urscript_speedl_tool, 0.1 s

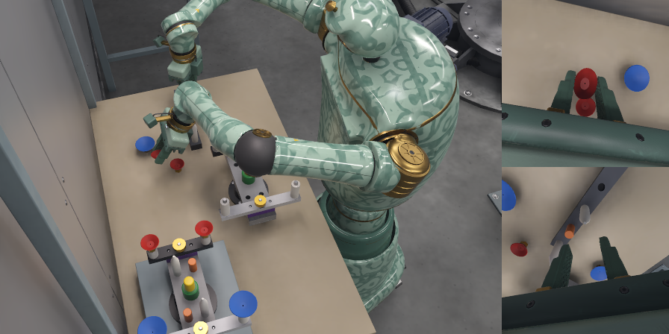R -164 1077 1064, 3 100 -1, 37 0 93, 38. L -234 1112 862, -49 86 -12, -25 0 97, 28. Base. Camera 1223, 1 80 59, 100 -1 0

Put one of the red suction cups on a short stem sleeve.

speedl(in_tool([0.053, 0.016, 0.043, 0.04, 0.12, 0.05]), a=5) # right
rq_move(166) # right
speedl(in_tool([-0.104, -0.001, -0.232, 0.00, 0.00, 0.00]), a=5) # left
rq_move(199) # left
set_base([0.000, 0.000, 0.00])
